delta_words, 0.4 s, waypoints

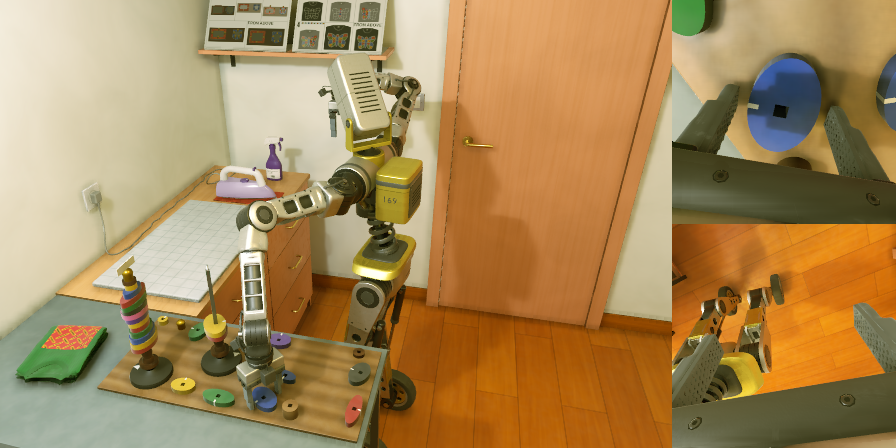R 6 638 1974, 0 100 0, 41 0 91, 110. L -203 1027 987, 1 100 0, 79 0 62, 73. Base. Camera 1894, -1 47 88, 100 2 0

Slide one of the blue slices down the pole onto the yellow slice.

R right 0 L left 1 up 1 tipaway 0 close 29 B500500500
